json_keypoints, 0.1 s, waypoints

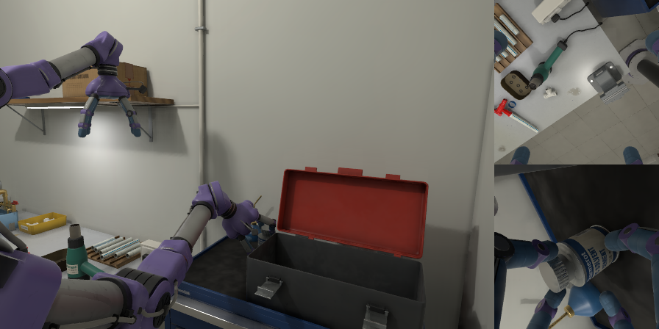R 908 -228 1032, 67 -37 -64, 11 90 -42, 80, tips 0 -42 178, 57 0 179, 0 57 179, -37 4 181. L 735 258 1389, 0 0 -100, 0 -100 0, 195, tips 0 110 179, 110 0 179, 0 -110 179, -110 0 179. Camera -38 -531 1433, 92 35 -15, 36 -93 1
{"right": {"points": [826.7, -183.2, 1109.0, 902.3, -273.0, 1053.2, 912.8, -182.8, 1011.7], "thumb": [0.0, -42.4, 177.6], "index": [57.0, -0.2, 179.1], "middle": [0.0, 57.0, 179.0], "ring": [-36.8, 3.7, 180.9]}, "left": {"points": [734.6, 258.2, 1509.4, 735.0, 150.5, 1389.4, 735.1, 365.9, 1389.4], "thumb": [0.0, 109.8, 178.8], "index": [109.9, 0.0, 178.8], "middle": [0.0, -109.9, 178.8], "ring": [-109.9, 0.0, 178.8]}}

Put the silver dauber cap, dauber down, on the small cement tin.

{"right": {"points": [831.1, -177.5, 1101.0, 902.4, -264.5, 1041.2, 914.9, -188.0, 1005.6], "thumb": [0.0, -37.4, 175.9], "index": [57.3, -0.2, 179.3], "middle": [0.0, 57.7, 179.3], "ring": [-28.9, -0.8, 179.0]}, "left": {"points": [735.0, 258.2, 1509.2, 735.3, 150.5, 1389.2, 735.3, 365.9, 1389.2]}}
